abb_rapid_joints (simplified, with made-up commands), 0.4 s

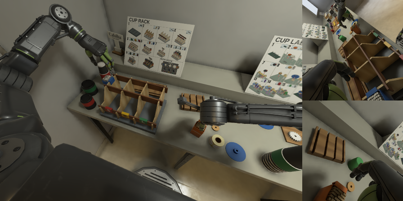R joints 93 30 -108 126 51 -97 113, 409 -117 126, -4 -14 -99, 96 -28 0, 72, tips 15 4 125, 24 90 126, 6 92 125, -10 40 65, -21 39 59. L joints 73 67 -54 71 114 -97 -85, 475 425 248, 14 0 -99, -1 100 0, 71, tips 15 -3 125, 24 -90 125, 6 -89 125, -10 -40 66, -21 -39 59. Torso joints 414. Base. Head 20 52. Camera 94 28 596, 58 21 -79, 34 -94 0
T_ROB_R: MoveAbsJ [92.8,29.6,-108.1,125.8,51.3,-97.3,112.6], v10, fine, tool0;
T_ROB_R: g_MoveTo 72.1;
T_ROB_R: Set_thumb [15.2,4.1,124.8];
T_ROB_R: Set_index [23.8,90.1,125.8];
T_ROB_R: Set_middle [5.8,92.3,125.3];
T_ROB_R: Set_ring [-10.2,40.3,65.4];
T_ROB_R: Set_little [-21.0,39.4,58.8];
T_ROB_L: MoveAbsJ [73.4,67.0,-54.0,70.6,113.6,-96.8,-84.7], v10, fine, tool0;
T_ROB_L: g_MoveTo 71.3;
T_ROB_L: Set_thumb [15.4,-3.3,124.6];
T_ROB_L: Set_index [23.9,-89.6,125.4];
T_ROB_L: Set_middle [6.3,-89.5,125.4];
T_ROB_L: Set_ring [-9.9,-40.3,65.9];
T_ROB_L: Set_little [-21.3,-39.1,59.4];
Set_torso [414.0];
Set_base [0.0,0.0,0.0];
Set_head [20.1,52.0];

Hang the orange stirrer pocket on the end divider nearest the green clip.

T_ROB_R: MoveAbsJ [88.8,28.5,-112.0,123.7,45.6,-95.2,115.4], v100, fine, tool0;
T_ROB_R: g_MoveTo 74.7;
T_ROB_R: Set_thumb [15.2,1.4,124.3];
T_ROB_R: Set_index [23.8,91.6,125.4];
T_ROB_R: Set_middle [5.8,91.5,125.3];
T_ROB_R: Set_ring [-10.2,40.3,65.9];
T_ROB_R: Set_little [-21.3,39.3,59.2];
T_ROB_L: MoveAbsJ [73.3,67.0,-54.0,70.7,113.7,-96.7,-84.8], v10, fine, tool0;
T_ROB_L: g_MoveTo 71.7;
T_ROB_L: Set_thumb [15.5,-2.7,124.6];
T_ROB_L: Set_index [23.8,-90.6,125.2];
T_ROB_L: Set_middle [6.3,-90.6,125.3];
T_ROB_L: Set_ring [-10.0,-40.3,66.0];
T_ROB_L: Set_little [-21.1,-39.1,59.5];
Set_torso [415.2];
Set_base [0.0,0.1,0.0];
Set_head [20.0,52.0];
